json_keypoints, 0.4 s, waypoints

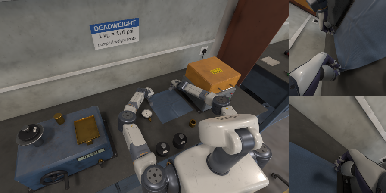R 844 -194 902, 26 -5 -96, 96 5 26, 0, tips 16 49 124, 24 56 127, 4 45 123, -13 50 122, -29 52 110. L 788 61 903, 39 13 -91, -45 89 -6, 0, tips 14 -49 122, 23 -53 126, 4 -46 123, -13 -50 122, -28 -52 110. Base. Camera -92 311 1854, 68 -18 -72, -24 -97 1
{"right": {"points": [812.0, -187.8, 1017.8, 833.9, -194.7, 899.6, 853.2, -193.7, 904.8], "thumb": [15.7, 49.1, 123.6], "index": [24.3, 56.2, 127.3], "middle": [4.3, 45.3, 123.4], "ring": [-12.7, 49.7, 121.8], "little": [-28.5, 52.1, 109.7]}, "left": {"points": [741.0, 44.8, 1012.5, 783.1, 69.8, 902.5, 792.0, 51.9, 903.7], "thumb": [14.0, -48.8, 121.8], "index": [22.6, -52.5, 126.3], "middle": [4.1, -46.4, 123.5], "ring": [-12.6, -49.5, 121.9], "little": [-28.0, -52.0, 109.5]}, "base": [0.0, 0.0, 0.000]}

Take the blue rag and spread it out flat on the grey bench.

{"right": {"points": [812.3, -187.8, 1017.7, 817.6, -195.5, 895.0, 869.9, -192.9, 909.1], "thumb": [15.4, 21.7, 123.3], "index": [21.0, 70.6, 124.3], "middle": [3.6, 69.8, 125.1], "ring": [-12.9, 69.6, 121.1], "little": [-27.4, 71.6, 108.8]}, "left": {"points": [740.6, 44.3, 1012.8, 774.6, 85.2, 901.6, 799.5, 35.3, 904.9], "thumb": [14.9, -19.7, 124.6], "index": [20.8, -72.3, 124.6], "middle": [4.5, -69.1, 125.1], "ring": [-12.6, -69.6, 121.2], "little": [-27.5, -71.7, 108.8]}, "base": [0.1, -0.1, 0.000]}
